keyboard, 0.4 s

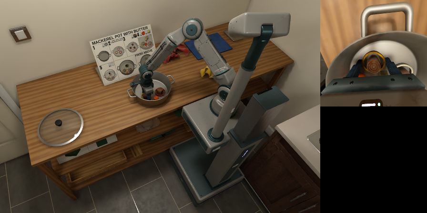R -49 1188 938, 0 100 0, -44 0 90, 69. Base. Camera 1207, 3 81 58, 100 -3 0

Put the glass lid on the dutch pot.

> a1 r7 z9
